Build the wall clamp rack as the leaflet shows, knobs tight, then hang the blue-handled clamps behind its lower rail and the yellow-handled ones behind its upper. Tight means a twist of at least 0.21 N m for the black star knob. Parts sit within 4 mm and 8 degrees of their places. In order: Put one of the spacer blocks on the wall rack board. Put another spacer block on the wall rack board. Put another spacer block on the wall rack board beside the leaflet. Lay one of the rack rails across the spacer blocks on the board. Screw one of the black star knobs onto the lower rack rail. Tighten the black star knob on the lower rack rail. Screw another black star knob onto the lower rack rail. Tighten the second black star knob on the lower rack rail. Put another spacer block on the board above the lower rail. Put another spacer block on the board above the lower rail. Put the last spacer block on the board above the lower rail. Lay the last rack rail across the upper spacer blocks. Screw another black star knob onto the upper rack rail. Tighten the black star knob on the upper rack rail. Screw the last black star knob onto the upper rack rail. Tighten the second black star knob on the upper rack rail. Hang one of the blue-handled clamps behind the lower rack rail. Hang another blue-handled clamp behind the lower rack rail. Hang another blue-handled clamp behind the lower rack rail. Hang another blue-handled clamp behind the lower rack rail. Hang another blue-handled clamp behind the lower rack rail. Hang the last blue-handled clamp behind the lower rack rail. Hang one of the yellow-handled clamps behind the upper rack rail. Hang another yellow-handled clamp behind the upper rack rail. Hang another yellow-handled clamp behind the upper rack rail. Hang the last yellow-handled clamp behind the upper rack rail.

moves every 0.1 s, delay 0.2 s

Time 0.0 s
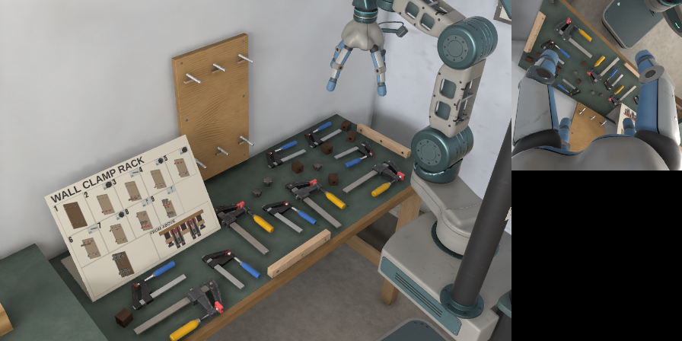C538 R568670571500600500417500444160t500407658i593500658m500593658r407500658e613622518

hold
Rt500508504i496500502m500496502r504500502
Rt500540511i480500508m500480508r520500508
Rt500574508i455500511m500455511r545500511
Rt500597489i444500509m500444509r556500509
Rt500584474i449500503m500449503r551500503
Rt500549477i468500499m500468499r532500499
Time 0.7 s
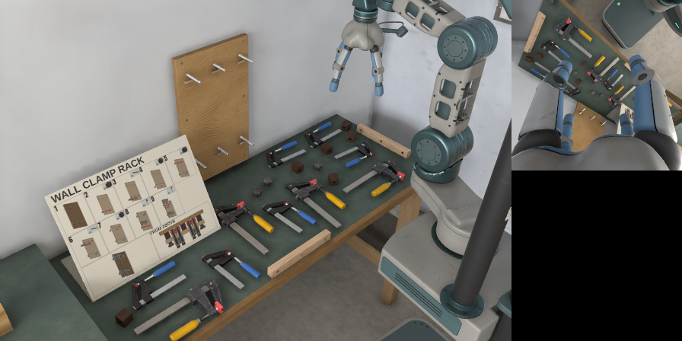C538 R568670571500600500417500444087t500460669i566500667m500566667r434500667e613622518

Ri489500499m500489499r511500499
Rt500506495i498500499m500498499r502500499
Rt500499500i491500493m500491493r509500493
Rt500490505i490500478m500487477r510500478
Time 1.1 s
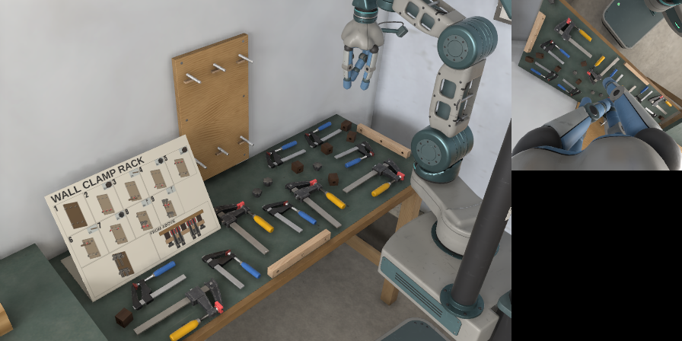C538 R568670571500600500417500444000t500521648i528500668m500534669r472500668e613622518

Rt500484508i494500462m500486461r506500462
Rt500483508i500500465m500491464r500500465
Rt500488506i503500475m500488471r497500475
Rm500497485
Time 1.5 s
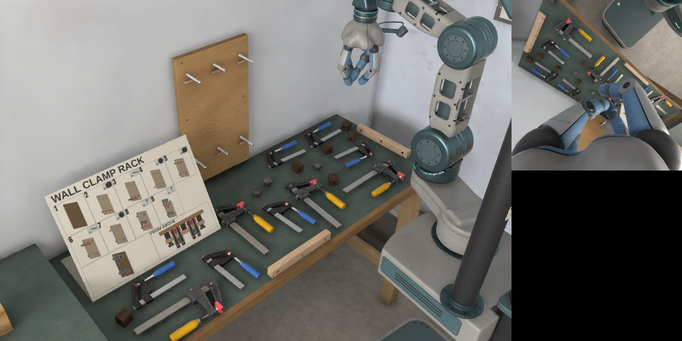C538 R568670571500600500417500444000t500512652i517500643m500527648r483500643e613622518

Rt500495502i502500495m500501494r498500495
Rt500494502m500501498
Rt500493501m500495502
Rt500492501m500501504
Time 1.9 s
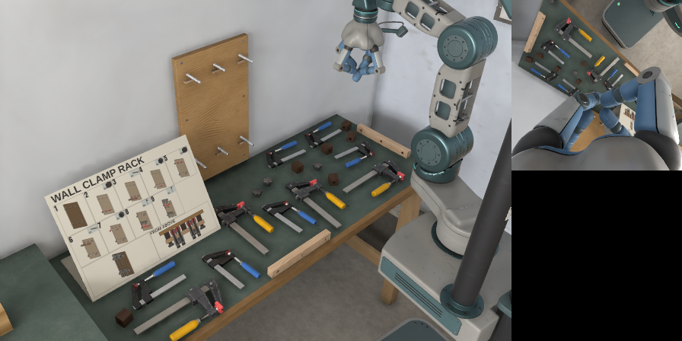C538 R568670571500600500417500444000t500502656i520500625m500520626r480500625e613622518

Rt500492501m500502504
Rt500492500m500505505
Rt500492500m500504505
Rt500492499m500503504
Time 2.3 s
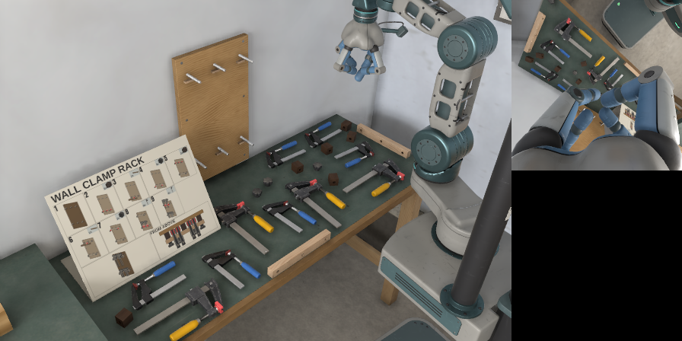C538 R568670571500600500417500444009t500492658i521500625m500520630r479500625e613622518

Rt500492499m500503504
Rt500493499m500503504
Rt500492499m500503504
Rt500490500m500503504
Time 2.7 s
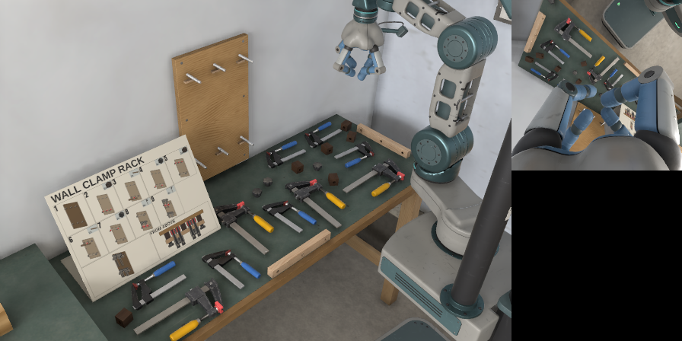C538 R568670571500600500417500444021t500483656i521500625m500523635r479500625e613622518

Rt500489501m500503504
Rt500487501m500503504
Rt500490501i498500501m500499503r502500501
Rt500486501i496500502m500498502r504500502
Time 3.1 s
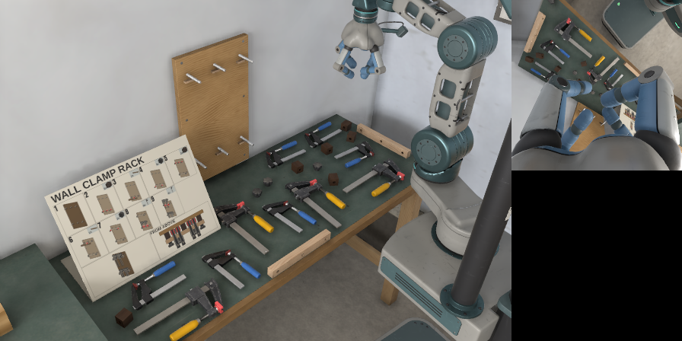C538 R568670571500600500417500444039t500469657i521500625m500527640r479500625e613622518

Rt500485501i496500502m500504503r497500504
Rt500486500i496500502m500506504r491500506
Ri495500502m500506504r491500506
Rm500505503r491500505
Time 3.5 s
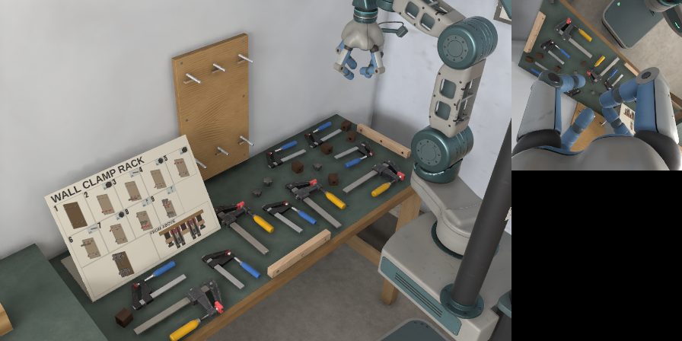C538 R568670571500600500417500444055t500454658i518500627m500528643r479500628e613622518

Ri495500501m500504503r493500505
Ri495500500m500504503
Ri495500499m500504503r496500504
Ri494500498m500504503r497500504
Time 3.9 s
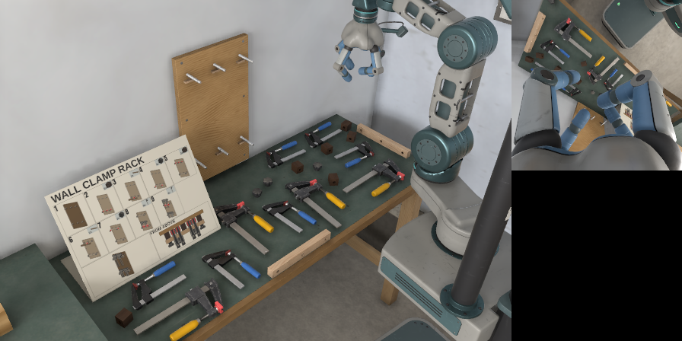C538 R568670571500600500417500444067t500449657i513500629m500534647r469500634e613622518

Ri494500497m500504503r497500503
Ri494500497m500504503r497500503
Ri494500497m500504503r496500503
Ri494500497m500504502r497500503
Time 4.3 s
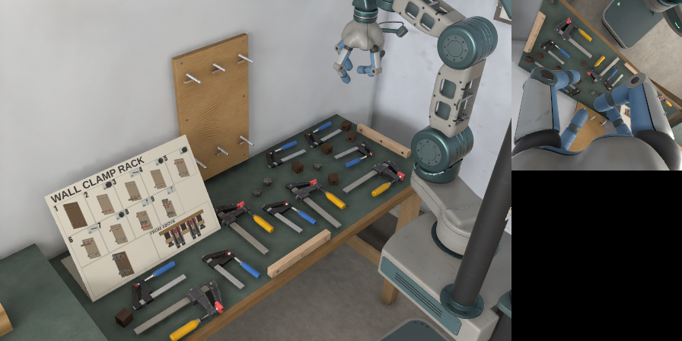C538 R568670571500600500417500444071t500449657i506500626m500539651r465500638e613622518

R498505502501500501500i494500496m500504502r497500503
R495512504503500502500i494500496m500504502r497500503
R491519507504500503500i494500496m500504502r497500503e491500486
R490523507505499504500i494500495m500504502r497500503e487500482
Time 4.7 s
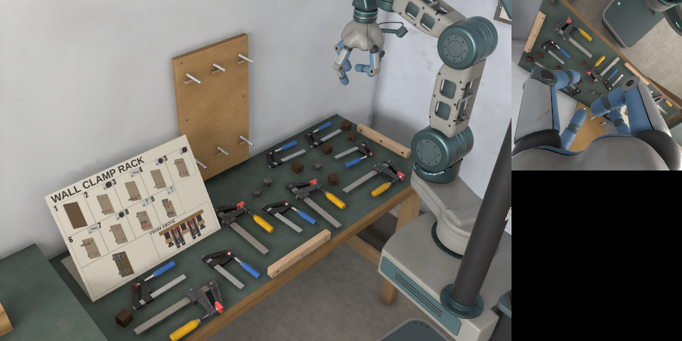C538 R568672572499600501417500444076t500449657i499500622m500543653r461500642e614622517

R489525507506499504500i494500495m500504502r497500503e495501487
R490528510507500505500i495500495m500504502r496500503e501501493
R487534513508500505500i495500495m500504502r496500503
R484537513509499506500i495500495r496500503
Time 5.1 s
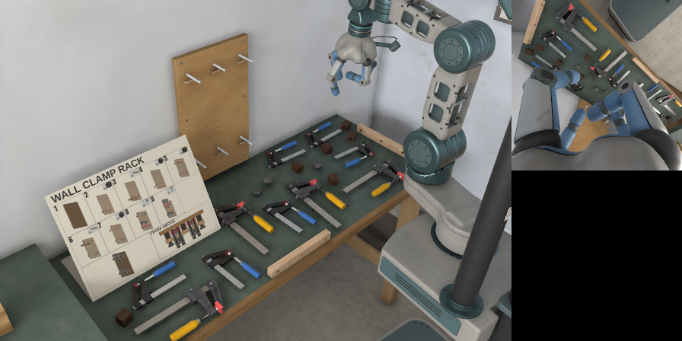C538 R563682575494599508418499443080t500449657i492500617m500548656r458500645e611622512

R485538513510499506500i495500495r496500502
R487537513509500507500i495500495r496500502
R486537513509500507500i495500495r496500502
R485538513509499506500i495500495r496500502
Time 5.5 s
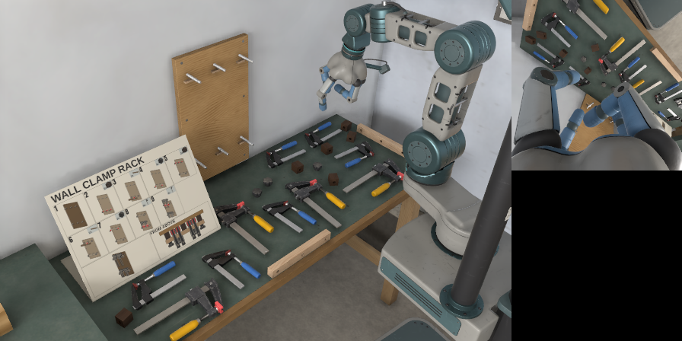C538 R557698581486597520418500443084t500449657i486500611m500551657r453500648e610622513

R485538512510499506500i496500494r496500502
R484539513510500507500i496500494r496500502
R484538513509500507500i496500494r496500502
R485538514509499506500i496500494r496500502
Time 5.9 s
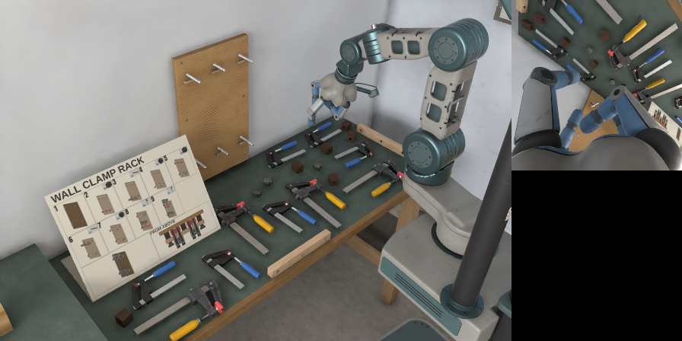C538 R549716588476591533418500442084t500449657i481500604m500552657r448500651e605622518

R485538514509499506500r496500502
R487533511508499506500r496500502
R490525508506500505500r496500502
R494514504504500503500r496500502
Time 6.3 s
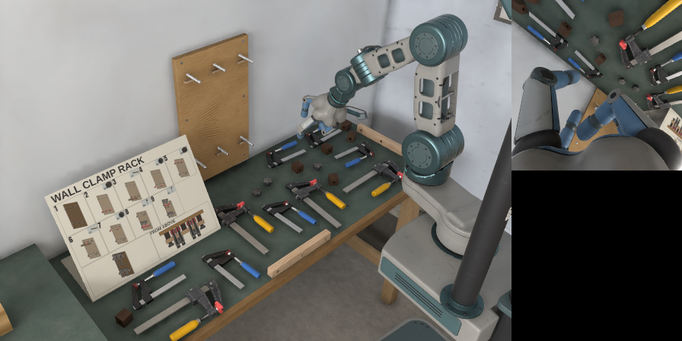C538 R543730594469585542419500441084t500449657i477500599m500552657r443500653e596625528

Rr496500501
R500501500501500500500r495500501
Rr495500501
Rt500504500m500496500r504500502
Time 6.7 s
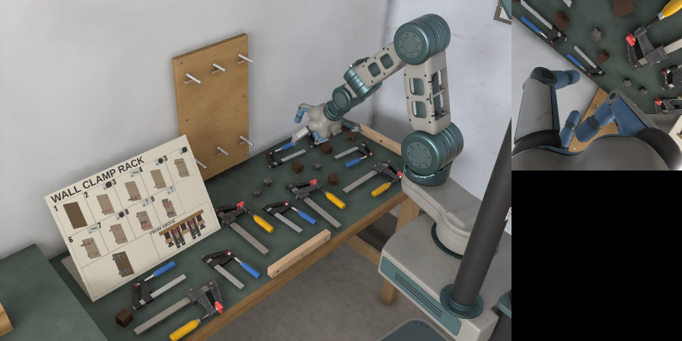C538 R541735595466582546419500441084t500449657i477500599m500552657r439500655e593626530

Rt500514500m500492500r508500501
Rt500514500m500492500r510500501
Rm500492500r510500501
Rm500492500r509500501
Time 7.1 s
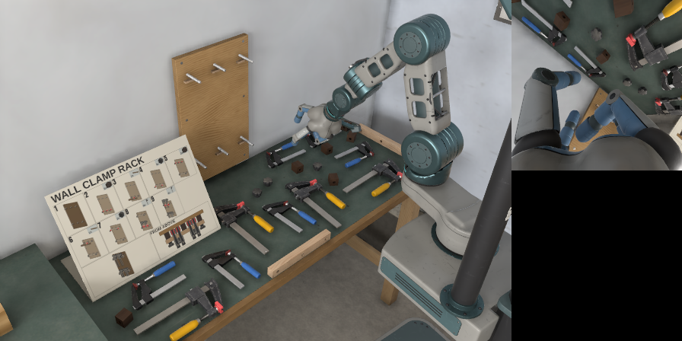C538 R541736595466582546419500441071t500457658i477500599m500547657r441500657e593626531

Rm500493500r509500500
Rr509500500
Rr508500500
Rr506500500
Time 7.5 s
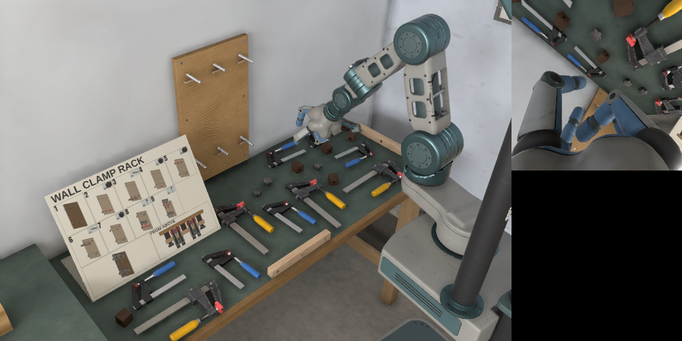C538 R541736595466582546419500441056t500463657i477500599m500538657r452500658e593626531

hold
hold
R499509504
R498519508
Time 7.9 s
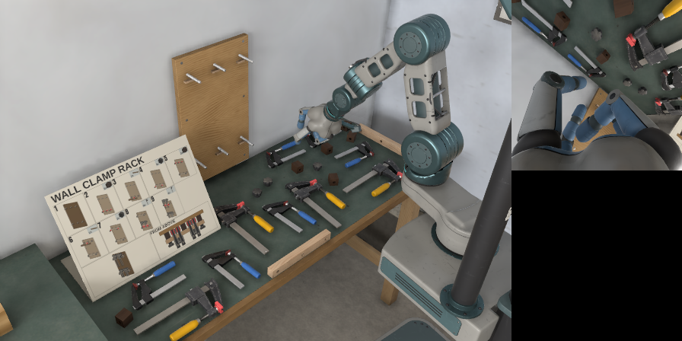C538 R541736595466582546419500441055t500463657i477500599m500537657r459500657e593626531

R497530512501501501500
R497537515
R496541517502501501500
R496541517502502501500
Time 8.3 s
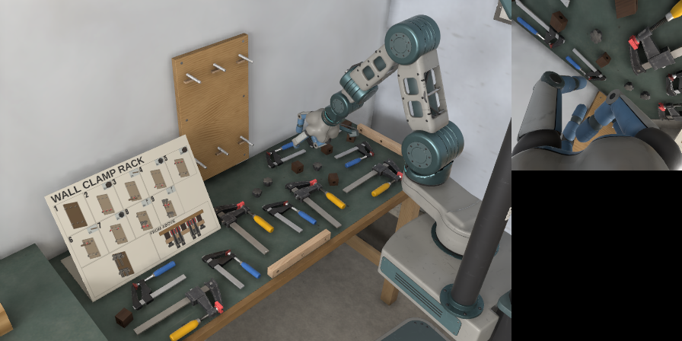C538 R540745599466581547419500442055t500463657i477500598m500537657r459500657e585632541

R496533514
R497523510501501501500
R499512505
R500504501
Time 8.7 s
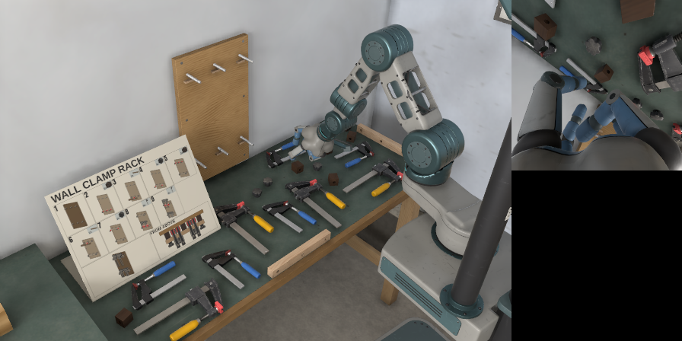C538 R538761606466580549418500443055t500463657i477500598m500537657r459500657e577643552

hold
hold
R499506501
R498512502
